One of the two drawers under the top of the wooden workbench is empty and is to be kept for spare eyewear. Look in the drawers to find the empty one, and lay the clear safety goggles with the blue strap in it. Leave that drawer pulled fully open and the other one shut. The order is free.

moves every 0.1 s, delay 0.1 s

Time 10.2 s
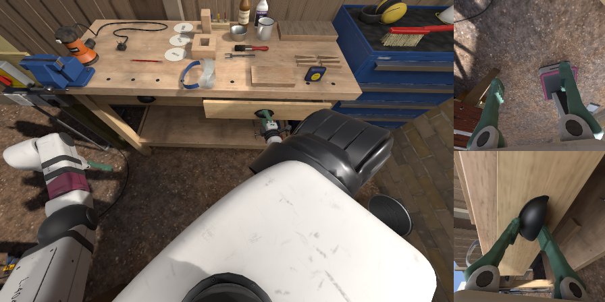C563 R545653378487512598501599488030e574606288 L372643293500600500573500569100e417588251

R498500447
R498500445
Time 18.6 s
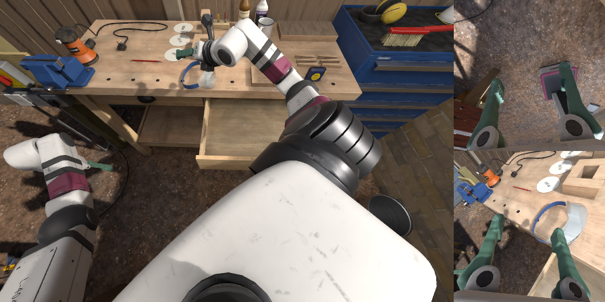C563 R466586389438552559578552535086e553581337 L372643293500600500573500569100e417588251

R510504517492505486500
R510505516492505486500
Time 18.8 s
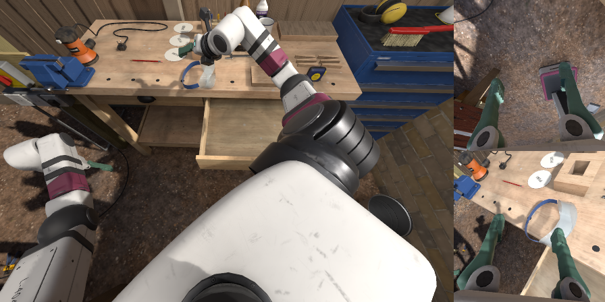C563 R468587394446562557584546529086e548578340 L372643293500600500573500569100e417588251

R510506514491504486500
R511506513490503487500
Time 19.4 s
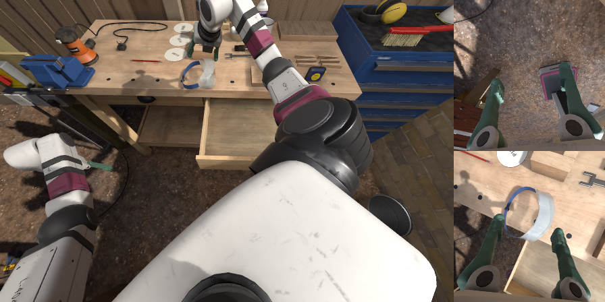C563 R475591402473586543596523515086e534571346 L372643293500600500573500569100e417588251

R510509506491503487500
R510509505492503487500
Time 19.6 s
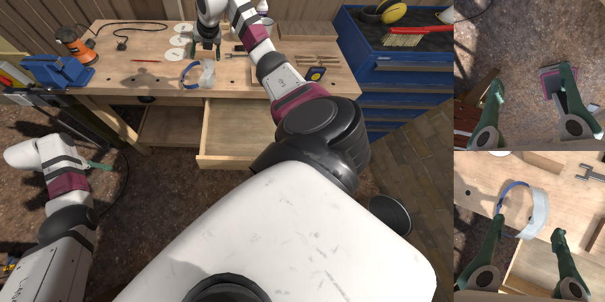C563 R477593404482591536598515511086e529568347 L372643293500600500573500569100e417588251

R509507504493503489500
R506505502495502491500
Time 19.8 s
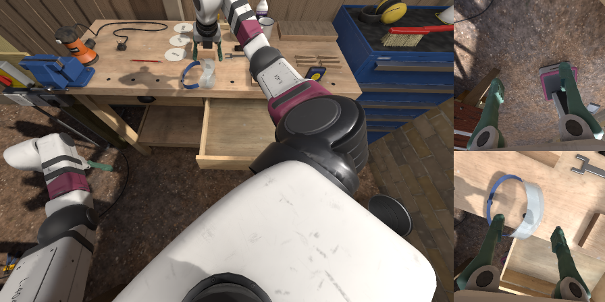C563 R479595405492595531599506509086e524565348 L372643293500600500573500569100e417588251

R504503501498501495500
R502501500499500498500
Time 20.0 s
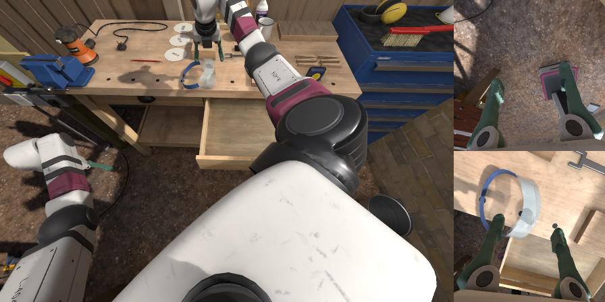C563 R480597405498596527600500507086e521562348 L372643293500600500573500569100e417588251

hold
hold
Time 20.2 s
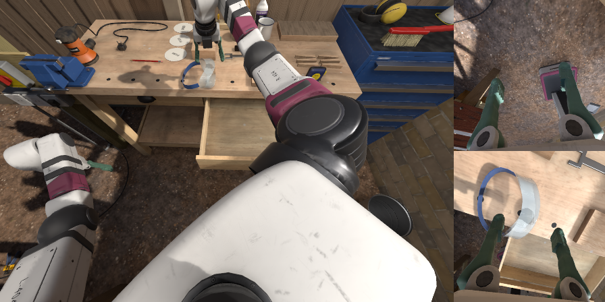C563 R480597405499596527600499508086e520562348 L372643293500600500573500569100e417588251

R500515506501501500500
R500529511501502501500
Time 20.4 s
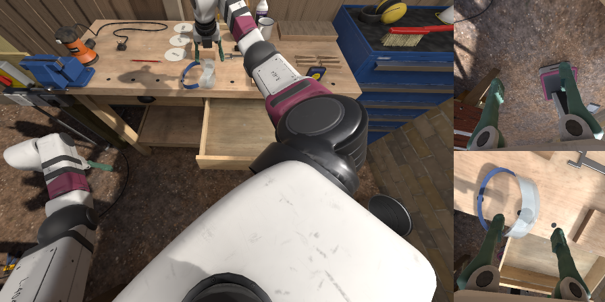C563 R480597406498596527600499507086e520562348 L372643293500600500573500569100e417588251

R500531511500502501500
R500528509
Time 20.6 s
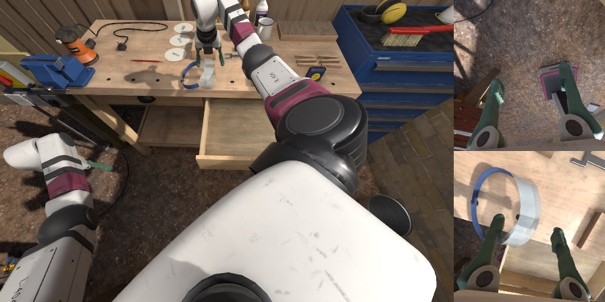C563 R481605408499596527600500506086e519563348 L372643293500600500573500569100e417588251

R500524506
R500520503
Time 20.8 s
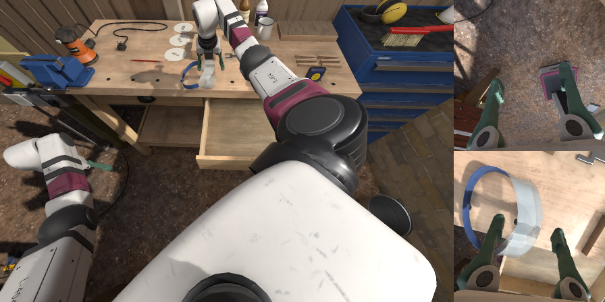C563 R480611410499596527600500505086e517563347 L372643293500600500573500569100e417588251

R500512501
hold
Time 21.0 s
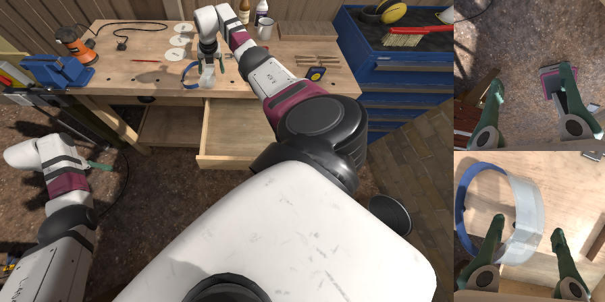C563 R481615411499596527600500505086e517564347 L372643293500600500573500569100e417588251

hold
R500500500501500500460
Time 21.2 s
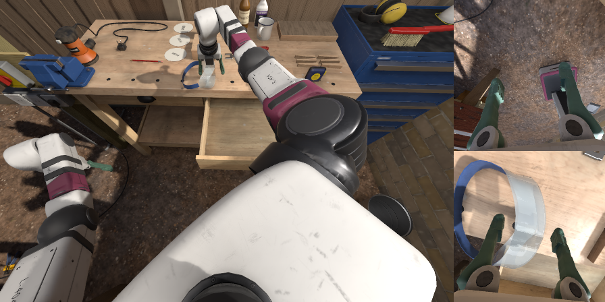C563 R480615411499596527600500505086e517564347 L372643293500600500573500569100e417588251

R500500500501500500460
R500499500500500500460
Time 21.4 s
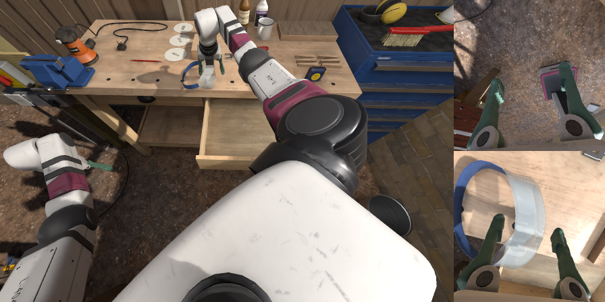C563 R480615411499596528600500505086e517565347 L372643293500600500573500569100e417588251

hold
hold
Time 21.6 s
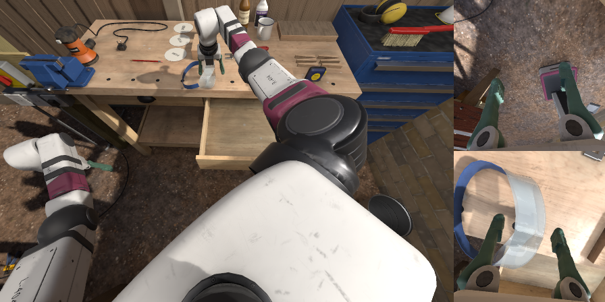C563 R480615411499596528600500505086e517565347 L372643293500600500573500569100e417588251

R500500499500500500460
R500500499500500500460
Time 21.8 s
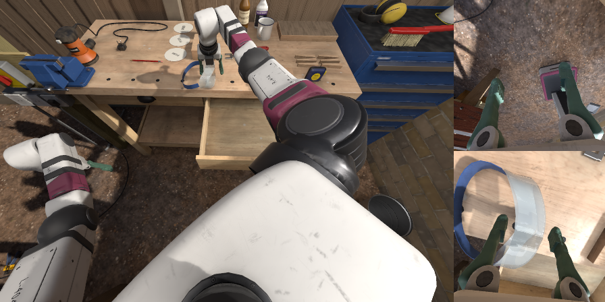C563 R480615411499596528600500505072e517565347 L372643293500600500573500569100e417588251

R500500500500501500460
R500500500500501500460
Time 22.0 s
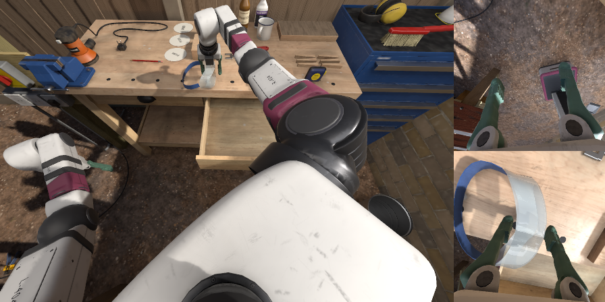C563 R480615411499596528600500505054e517565347 L372643293500600500573500569100e417588251

R500500500500500500460
R500500500500499500490
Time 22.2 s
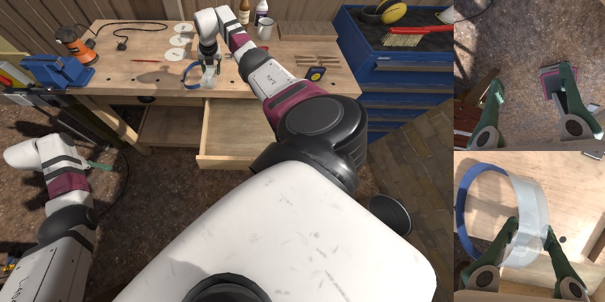C563 R480615411499596528600500504044e517565347 L372643293500600500573500569100e417588251

R500500500500500500490
R500498500500500500490
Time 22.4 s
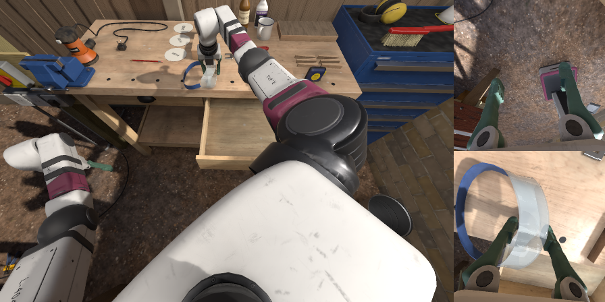C563 R480615411499596528600500505043e517565347 L372643293500600500573500569100e417588251

R500487500
R500476500
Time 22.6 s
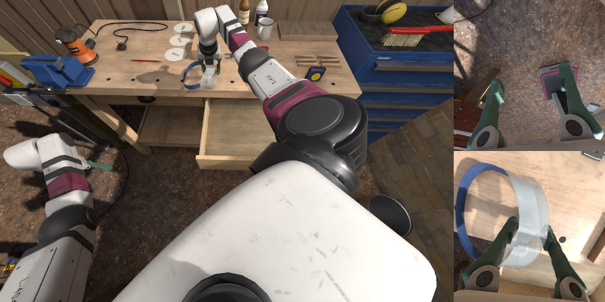C563 R480614411499596528600500505043e517564347 L372643293500600500573500569100e417588251

R501474499
R501478499
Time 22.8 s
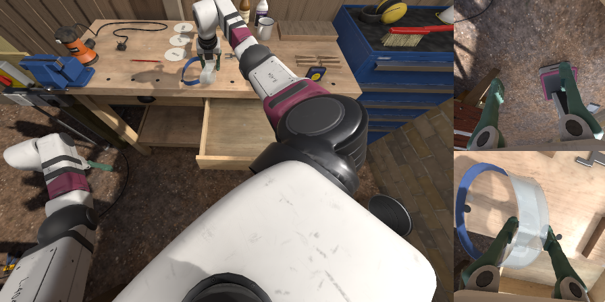C563 R480609411499596528600500505043e517563347 L372643293500600500573500569100e417588251

R500487500
hold
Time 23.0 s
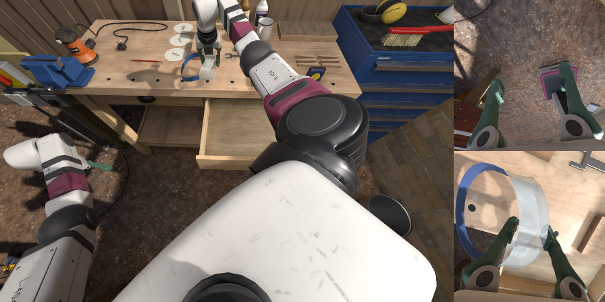C563 R480604411499596528600500505043e517561348 L372643293500600500573500569100e417588251

R500500500
hold
